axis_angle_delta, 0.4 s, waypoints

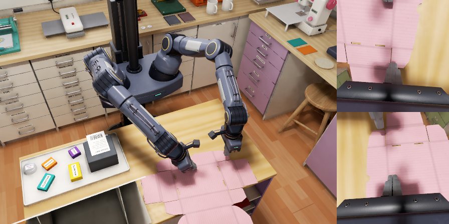R 661 24 30, 10 53 -84, 98 -19 0, 0. L 667 178 52, 3 -1 -100, -98 19 -3, 0. Base. Camera 1211 -355 1051, -62 29 -73, 40 92 2

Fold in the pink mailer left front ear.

right position: -2.9 0.6 -0.5; rotation: 0.07 0.76 0.64 0.2; gripper: 0.5
left position: -0.3 4.4 -1.7; rotation: 0.23 0.96 -0.14 1.4; gripper: 0.1
base: 0.0 0.0 0.0
